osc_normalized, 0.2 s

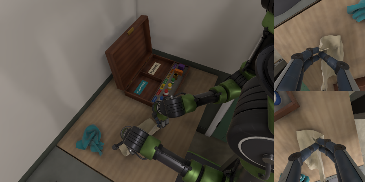R 345 4 115, -3 1 -100, -93 35 3, 0, tips 0 -9 145, 12 3 147, -12 4 146. L 402 184 115, -3 1 -100, 87 -50 -4, 0, tips 0 7 146, 12 -7 148, -12 -6 147. Base. Camera 190 446 983, 33 -52 -79, -87 -50 -3

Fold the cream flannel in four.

[-0.076, 0.024, -0.069, 0.000, 0.000, 0.000, 1.00, 0.000, 0.000, 0.000, 0.000, 0.000, 0.000, 0.000, 0.000, 0.000, -0.070, 0.024, -0.061, 0.000, 0.000, 0.000, 1.00, 0.000, 0.000, 0.000, 0.000, 0.000, 0.000, 0.000, 0.000, 0.000, 0.000, 0.000, 0.000]
